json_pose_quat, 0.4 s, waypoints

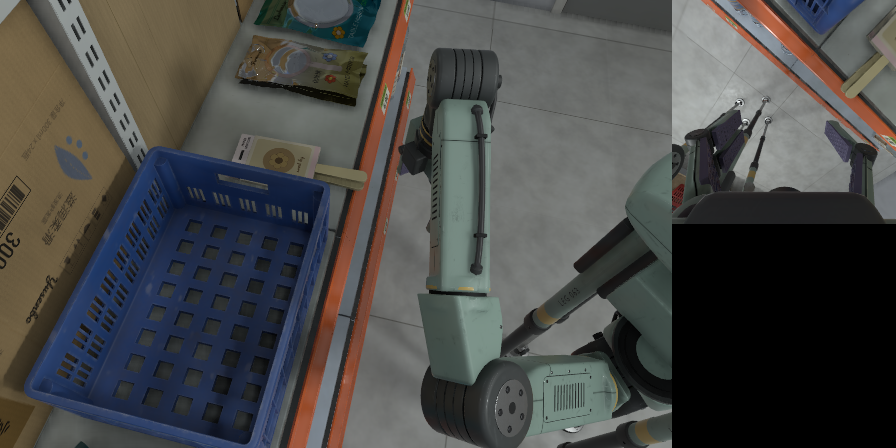R 360 -374 1108, 0 0 -100, -10 -99 0, 101. Camera 722 -96 1766, -29 -40 -87, -85 53 4
{"arm": {"position": [0.360, -0.374, 1.108], "rotation": [0.001, -0.999, 0.050, 0.001], "gripper": 0.101}}

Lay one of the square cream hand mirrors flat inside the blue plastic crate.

{"arm": {"position": [0.366, -0.504, 1.077], "rotation": [0.001, -0.964, 0.265, -0.001], "gripper": 0.048}}
